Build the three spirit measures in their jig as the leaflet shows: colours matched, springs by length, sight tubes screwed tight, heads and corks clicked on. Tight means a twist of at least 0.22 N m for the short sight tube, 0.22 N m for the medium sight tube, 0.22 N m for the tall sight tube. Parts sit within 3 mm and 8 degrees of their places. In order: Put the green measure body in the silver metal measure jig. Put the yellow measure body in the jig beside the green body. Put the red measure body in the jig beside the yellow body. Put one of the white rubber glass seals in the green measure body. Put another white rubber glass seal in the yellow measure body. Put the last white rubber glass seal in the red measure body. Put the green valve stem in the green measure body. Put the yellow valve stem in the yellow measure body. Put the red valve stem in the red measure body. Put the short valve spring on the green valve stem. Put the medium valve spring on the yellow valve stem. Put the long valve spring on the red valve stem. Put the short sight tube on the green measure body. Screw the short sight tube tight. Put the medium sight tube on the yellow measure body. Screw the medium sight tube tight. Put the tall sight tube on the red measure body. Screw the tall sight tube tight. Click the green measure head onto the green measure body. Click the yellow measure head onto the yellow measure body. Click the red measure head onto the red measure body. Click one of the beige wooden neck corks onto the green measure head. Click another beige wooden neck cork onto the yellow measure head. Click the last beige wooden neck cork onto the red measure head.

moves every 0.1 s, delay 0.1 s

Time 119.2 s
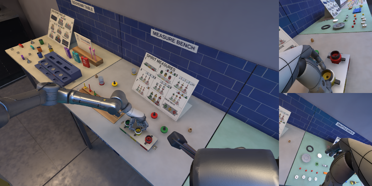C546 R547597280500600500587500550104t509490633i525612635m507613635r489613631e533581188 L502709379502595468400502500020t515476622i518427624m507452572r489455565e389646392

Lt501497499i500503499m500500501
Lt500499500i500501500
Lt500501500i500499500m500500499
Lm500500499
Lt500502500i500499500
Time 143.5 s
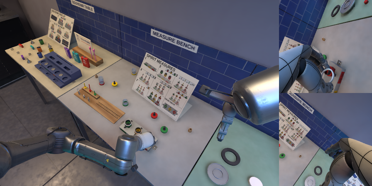C546 R563597324500600500558500581104t509490633i525612635m507613635r489613631e588581235 L507694353483592535410500457034t514477634i526427635m506426635r489453560e409667344

Lt500483496 B551527546
Lt500483496 B551526546
Lt500483496 B548525543
Lt500483496 B544523540
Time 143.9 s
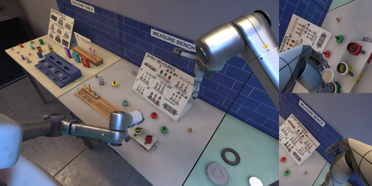C546 R553597363500600500547500588104t509490633i525612635m507613635r489613631e589581278 L493694384479592533416500446034t514477634i526427635m506426635r489453560e397668363

Lt500483496 B539520535
Lt500483496 B531516528
Lt500483496 B523512520
Lt499483496 B514507512
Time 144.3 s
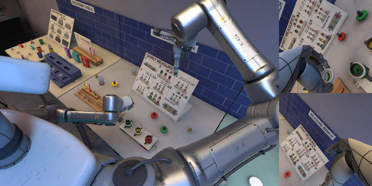C546 R541597393500600499538501593104t509490633i525612635m507613635r489613631e586581311 L479694408476592530422500438034t514477634i526427635m506426635r489453560e387668376

Lt499483496
Lt499483496
Lt499483496
Lt499483496
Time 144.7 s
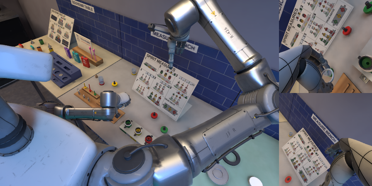C546 R538597399500600500536500593104t509490633i525612635m507613635r489613631e585581318 L476694413475592530423500436034t514477634i526427635m506426635r489453560e384668379

Lt499483496
Lt499483496
Lt499483496
Lt499483496
